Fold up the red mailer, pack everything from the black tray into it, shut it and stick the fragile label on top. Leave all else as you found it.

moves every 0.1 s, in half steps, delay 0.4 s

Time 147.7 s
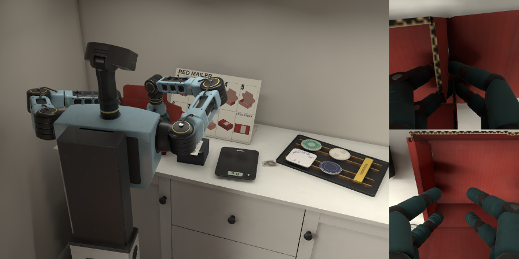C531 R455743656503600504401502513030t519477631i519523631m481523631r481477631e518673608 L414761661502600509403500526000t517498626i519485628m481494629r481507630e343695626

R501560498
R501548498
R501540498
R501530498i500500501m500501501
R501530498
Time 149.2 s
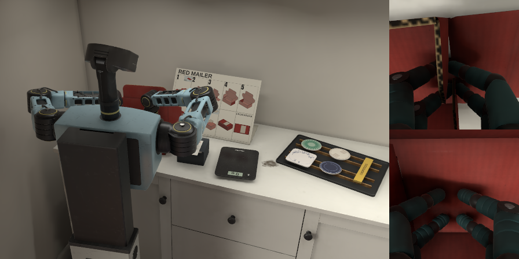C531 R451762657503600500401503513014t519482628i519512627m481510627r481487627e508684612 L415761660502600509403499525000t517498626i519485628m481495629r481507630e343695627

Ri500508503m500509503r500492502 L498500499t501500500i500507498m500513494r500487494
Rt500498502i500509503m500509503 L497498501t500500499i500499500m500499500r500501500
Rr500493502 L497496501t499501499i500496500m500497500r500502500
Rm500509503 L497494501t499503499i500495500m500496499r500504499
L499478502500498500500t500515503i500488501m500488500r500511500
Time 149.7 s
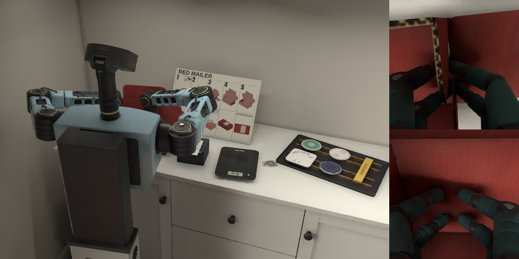C531 R451762657503600500401503512016t519480629i519513628m481512628r481486628e508684613 L415761661502600509403500525000t517499626i519485628m481494629r481507630e343695627

L502454501496494500500t501517504i500489502m500488501r500511500
Ri500508503 L502420501491488499500t501514504i500495502
Rt500498502 L501390503486482501500t501507502i500502501e507452508
Re503510499 L484388504484484491500i500506501
L458408508487488479500t501502501e451468474
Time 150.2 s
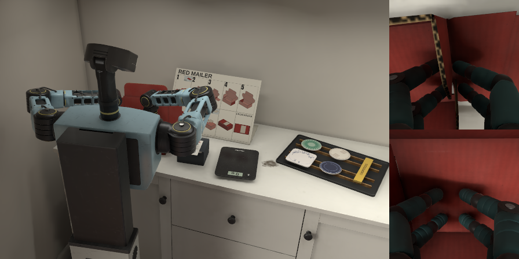C531 R451762657503600500401503512019t519479629i519514628m481514628r481483629e508684613 L414759660502600509403499525016t517509628i519477629m481486630r481515630e342695627

L422444510489494468500r500500501
L388482514491496460500
Rr500495502 L365508517492498458500
L355526520494500459500
L363540517497500461500
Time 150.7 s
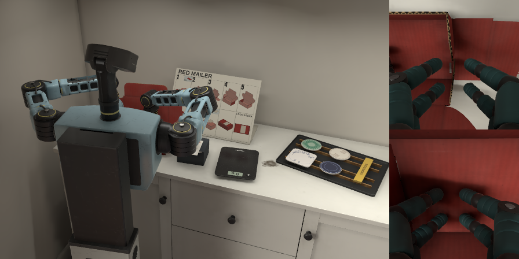C531 R451762657503600500401503512019t519480629i519514628m481514628r481483629e508684613 L412740661507600501402507516026t519520631i519478631m481480631r481521631e340687626

L376554514497500466500
L406562510498500471500
L436564507498500480500
L465552505498500487500e489504480
hold
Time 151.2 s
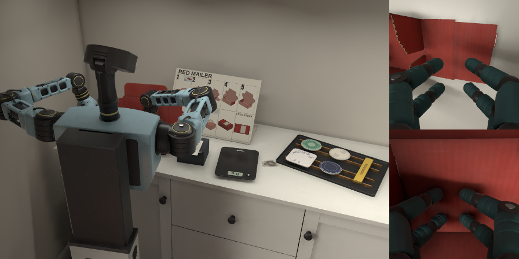C531 R451762657503600500401503513019t519479629i519514628m481515628r481482629e508684613 L387742664535594496407535514026t519521631i519479631m481480631r481521631e320691609

hold
L499506502
hold
hold
L501516503t500497500i500502500m500501501r500497500
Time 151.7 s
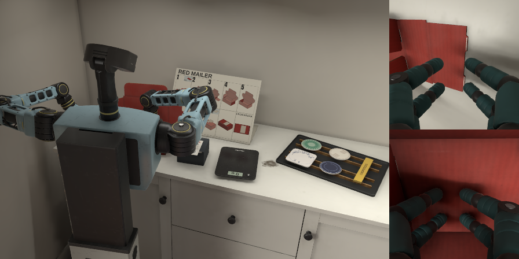C531 R451762657503600500401503513020t519479629i519514628m481515629r481482629e508684613 L376752665546589495412546514026t519521631i519479631m481480631r481521631e314693601

L501530503499500497500t500494500i500510500m500510501r500494500
L503542502500500500500i500510500m500510500
L504542500500500504500t500494500i500505500m500506500r500494500
L506534501t500495500i500504500m500503500r500494500
L504524500t500495498i500507497m500508497r500492497
L503516502t500499500i500501500m500501500r500498500
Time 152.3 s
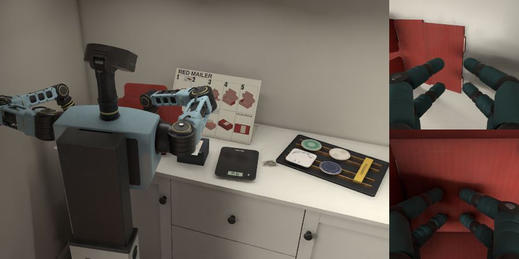C531 R451762657503600500401503513020t519479629i519514628m481515629r481482629e508684613 L376754665546589495413546514020t519518631i519482631m481482631r481519631e315693601

L502508501t500499500r500499500
Li500498501
hold
hold
Lr500501501
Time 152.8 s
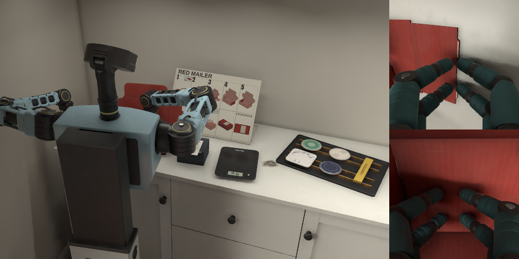C531 R451762657503600500401503513020t519479629i519514628m481515629r481482629e508684613 L377760665545589495412545514003t519510630i519491630m481492630r481510630e316695602

L503502502t499501501
L508502502
L517502503
L522504501r500502500
L522504501
L516504500t500502500
L514502499
L513496501500500496500
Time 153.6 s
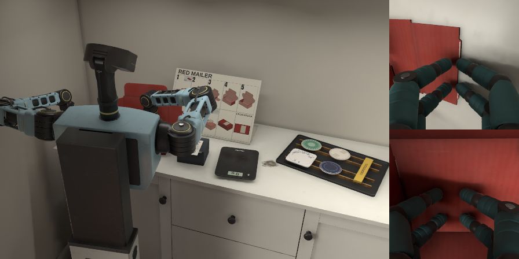C531 R451762657503600500401503513020t519479629i519514628m481515629r481482629e508684613 L378760665544589495412545514004t518510631i519490631m481489631r481510631e316695603

L512488500501500491500t501499500r500499500
L511478502497500485500t501496499i500503499m500504499r500495499
L511468502498500480500t501491497i500508497m500509497r500488496
L513462501497500477500t501490496i500509496m500510495r500486494
L521458500497500477500m500506497r500487495
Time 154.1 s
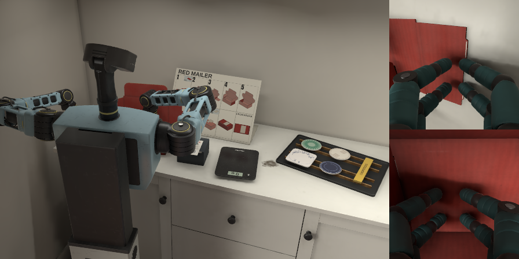C531 R450762657504600500401503512020t519478629i519515629m481515629r481481629e508684613 L380760665545589495412545514008t518514632i519490631m481489631r481514632e316695603

Rt500500501 L531456499498500480500t501493497i500502499m500502499r500490496
Rt500501501i500506502m500506502r500498501 L539458500498502483500r500491497
Rm500505502r500499501 L545464498498502487500t501494498i500502500m500501500r500490497
L548474498t501494498i500503499m500503499r500490497
L539484500
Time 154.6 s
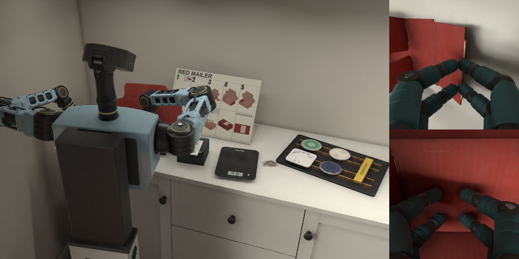C531 R450762657504600500401504512021t519477630i519515629m481515629r481481630e508684613 L380752665555583494418555513000t518511630i519497628m481498628r481512631e315694601

Rm500505502r500498501 L528492500t501497499i500503499m500503498r500493498
Ri500506502m500505502 L508490502501500503500t501498500i500502500m500502499r500495499
Rr500497501 L487484506500500507500t501499500i500501500m500502499r500497499
Ri500506502m500505502 L463492508i500501500m500501500r500497499
Rt500499501 L443506511500500500500t500502501i500494502m500495502r500503501
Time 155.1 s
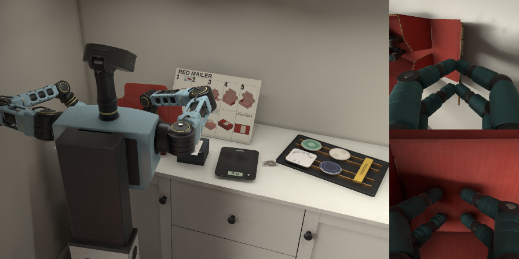C531 R450762657503600500401503513021t519478630i519515629m481516629r481481630e508684613 L386745664560580494421560513000t518508629i519496628m481496629r481508629e315694602

Ri500506502m500506502r500496501 L433536508500500493500t500502501m500495502
L436560507498500487500
L453566505498500487500r500501501
Rm500505502 L469558505498500487500e502510501
Rt500500501i500505502r500497501 L486538504
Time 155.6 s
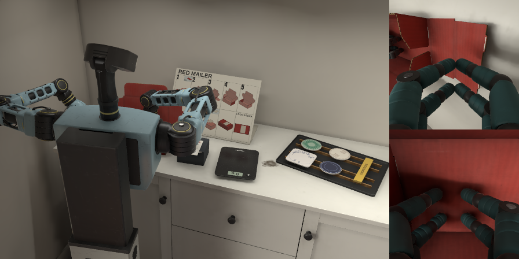C531 R451762657503600500401503512021t519478629i519516629m481517629r481482629e508684613 L381744665558581494420558513000t518509630i519493630m481493630r481509630e314693601

Rm500504502r500498501
Rt500501501 L499508502
hold
hold
hold
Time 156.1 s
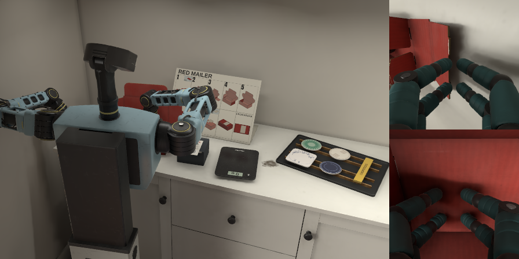C531 R450762657503600500401503512021t519478629i519516629m481516629r481482629e508684613 L373754666565576493425565512005t518510631i519490631m481490631r481511631e314695599

L506506501499500495500t500506500i500494500m500493500r500506500
L511512502499500490500t500509500i500491500m500491500r500509500
L522516499498500487500
Rt500500501 L532516497499500490500
L540514495
L541512496
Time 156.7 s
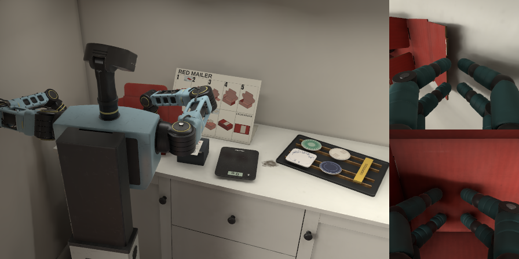C531 R450762657503600500401503512021t519478629i519516629m481516629r481482629e508683613 L373755665566575493426566512011t518514631i519487631m481487631r481513631e314695599

L532508497
hold
hold
L503502502
hold
